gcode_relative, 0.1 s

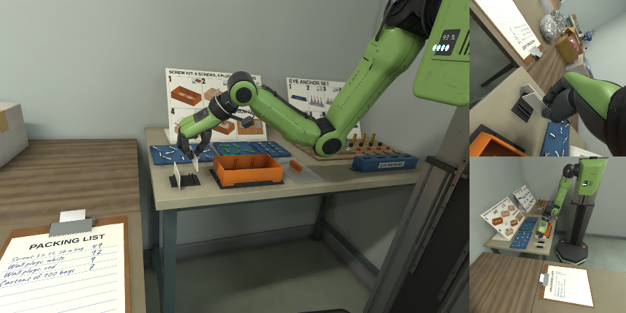R 524 -285 886, 3 -40 -92, 99 16 -4, 0, tips 15 38 124, 24 52 125, 7 52 125, -10 41 58. Base. Camera 555 384 1156, -20 -90 -37, -98 17 11

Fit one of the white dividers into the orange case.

G91 G1 X0.1 Y0.0 Z8.2
M100 (ring) 0.0 0.8 -1.4
